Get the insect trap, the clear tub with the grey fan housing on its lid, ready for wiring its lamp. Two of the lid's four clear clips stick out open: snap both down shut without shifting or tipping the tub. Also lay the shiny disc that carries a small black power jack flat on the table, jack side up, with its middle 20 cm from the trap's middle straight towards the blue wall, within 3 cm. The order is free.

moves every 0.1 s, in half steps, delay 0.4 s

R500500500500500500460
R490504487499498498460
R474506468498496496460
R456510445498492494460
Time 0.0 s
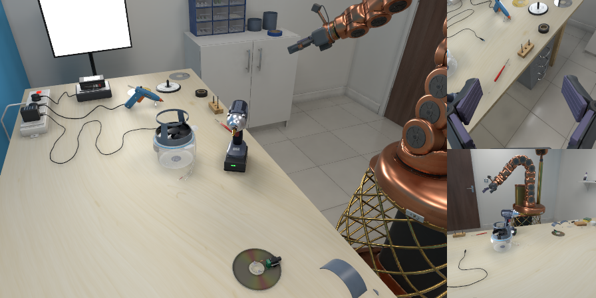C533 R562587544424550541550505587096e622511479

R444512426496490491460e473494459
R439512415497488488463e474492452
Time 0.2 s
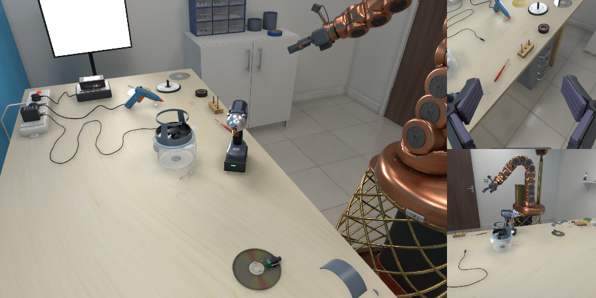C533 R562587543424550541549505587090e621511478

R440512410499488487500e475492450
R440512406500488489500e476494447
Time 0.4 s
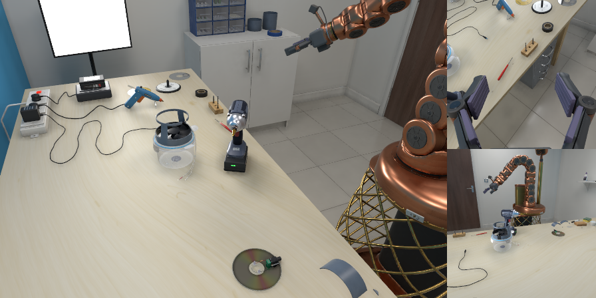C533 R559588539424551539548504588078e620511477

R444512404500488489500
R447510403500488489500
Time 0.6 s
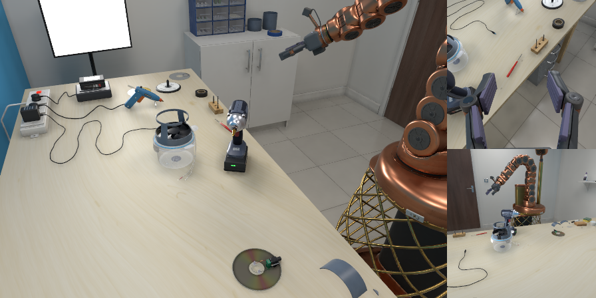C533 R551589528424555535544503590055e616510470

R450510404500490489500
R450510399499490492500
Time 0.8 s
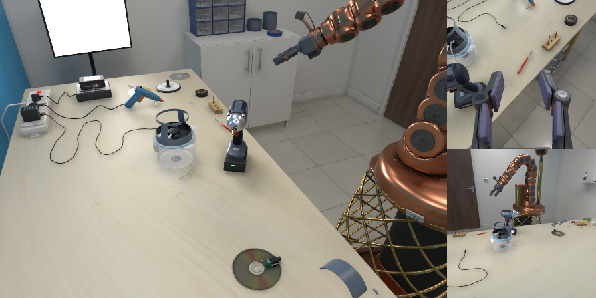C533 R545591519425558532540502592037e613510464

R454512398501490491500
R458512396499492492500
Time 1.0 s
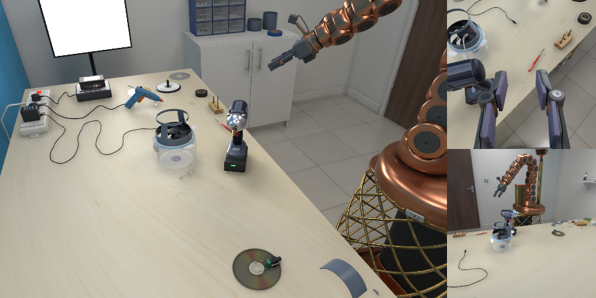C533 R540592511426560529537500593037e612510461

R462514397499492492500
R468516396499492492500
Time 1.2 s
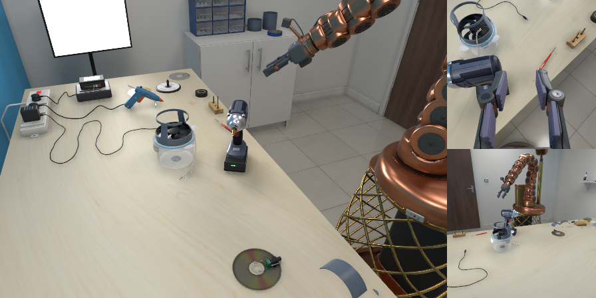C533 R534593498427563526533499594037e608509451

R472520395496490491500
R478524394496490491500
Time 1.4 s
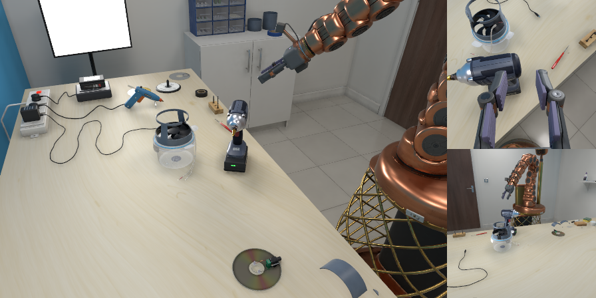C533 R530594490428564525530498595037e607510448

R481528395496490491500
R485532396496490491500
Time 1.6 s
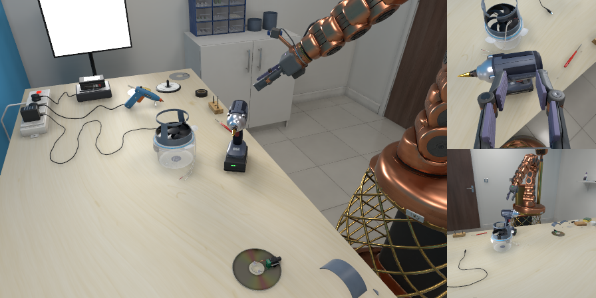C533 R525596476429567522527497596037e604510438

R490536396494488492500
R492538395495486493500
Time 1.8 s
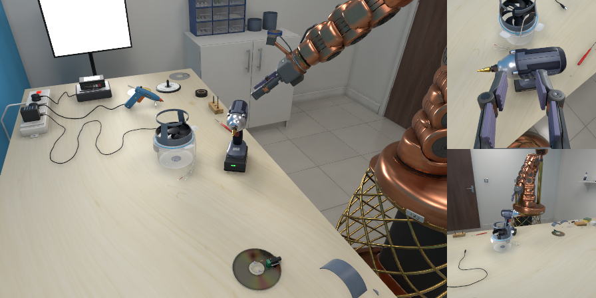C533 R523598467430569519524498597037e604510436

R495540398497484493500
R496544400497484493500
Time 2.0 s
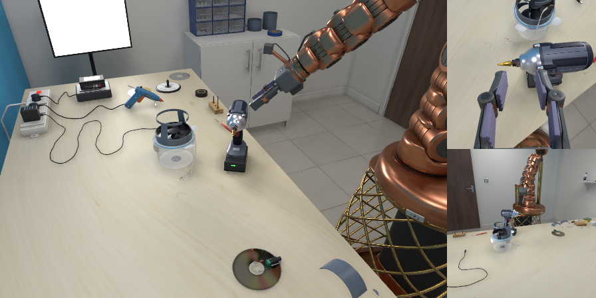C533 R522601456432571516521498598037e602511431

R499546401497484493500
R501550402498482494500e482532445
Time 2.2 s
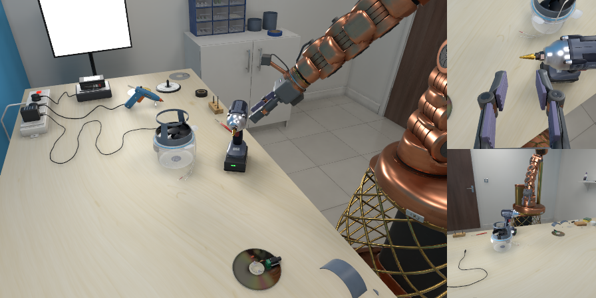C533 R521605445433573512517499599037e600512426

R502552404497480497500
R503556406497478497500
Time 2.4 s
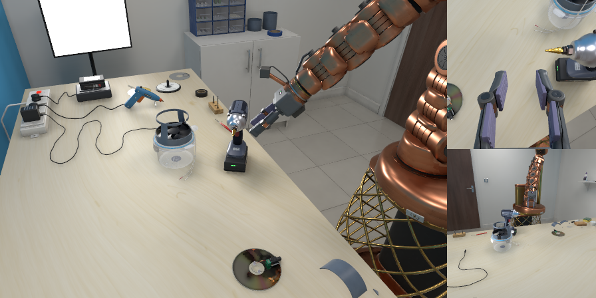C533 R520610432435576507510499599037e598516416

R506560409498478496500
R510560407497478499500
